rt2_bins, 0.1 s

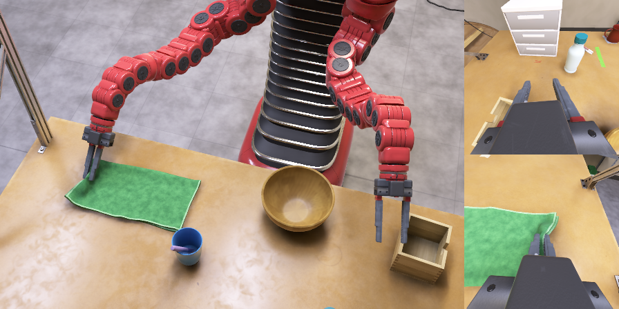R 775 -491 43, 74 -6 -67, 0 -100 8, 8. L 821 346 201, 80 20 -57, 24 -97 0, 47. Camera 1541 177 1409, -56 -17 -81, -29 96 0

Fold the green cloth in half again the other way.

0 128 141 133 115 128 128 242 128 128 128 128 128 128 105
